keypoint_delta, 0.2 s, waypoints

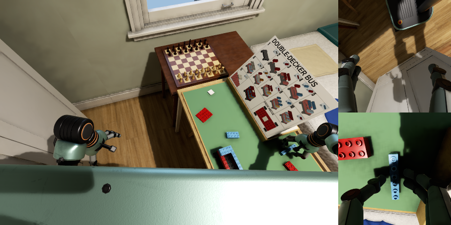R 614 782 193, 0 100 0, -47 0 88, 32, tips 0 -25 146, 12 24 147, -12 24 147. L -253 620 149, 0 100 0, -38 0 -92, 126, tips 0 75 145, 12 -74 147, -12 -74 147. Base. Camera 817, 0 89 46, 100 0 0

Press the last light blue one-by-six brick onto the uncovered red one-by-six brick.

R500500500496500507504500492t500506500i500495500m500495500 L500500500500500500500500500 B500500500
